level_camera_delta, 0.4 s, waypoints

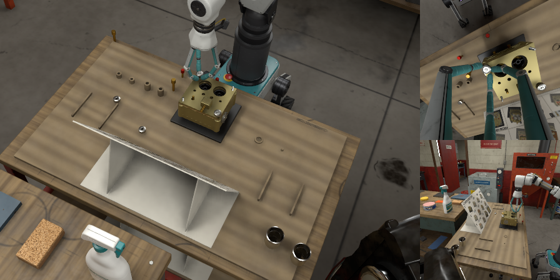R 43 1123 1002, 0 100 0, 17 0 -99, 20, tips 0 -28 200, 7 5 200, -11 7 199. Base. Camera 1250, 5 83 56, 100 -7 0

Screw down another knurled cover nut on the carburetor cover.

R500500500500500500482t500507498i496497497m511494498 B500500500
